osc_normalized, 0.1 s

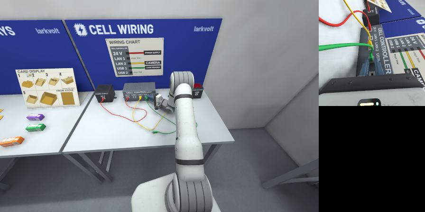R 756 -1 53, 78 63 -6, 8 -1 100, 14. Base. Head -16 43. Camera 3 127 654, 70 -21 -68, -28 -96 0

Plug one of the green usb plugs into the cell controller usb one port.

[-0.003, 0.000, 0.004, 0.000, 0.000, 0.000, 0.59, 0.000, 0.000, 0.000, 0.000, 0.000]
